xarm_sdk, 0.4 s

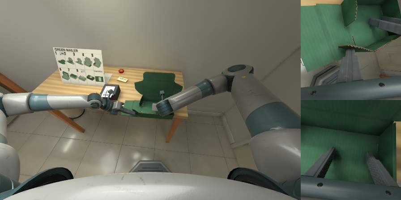R 543 -81 839, 54 -5 -84, -8 -100 0, 79. L 487 123 859, 14 -68 -72, -24 -73 65, 0. Base. Head 0 52. Camera 127 1 1472, 61 0 -79, 0 -100 0
right.set_servo_cartesian([542.7, -80.8, 839.2, 180.0, -32.8, -4.7])
right.set_gripper_position(527)
left.set_servo_cartesian([487.3, 122.7, 858.9, 138.1, -15.1, -4.9])
left.set_gripper_position(0)
base.move(0.0, 0.0, 0.0)
head.move(0.1, 52.0)

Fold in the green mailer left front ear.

right.set_servo_cartesian([542.7, -81.1, 829.7, 179.9, -32.0, -4.7])
right.set_gripper_position(529)
left.set_servo_cartesian([516.3, 92.5, 858.3, 138.1, -15.2, -4.7])
base.move(0.1, 0.0, 0.0)
head.move(0.0, 52.0)
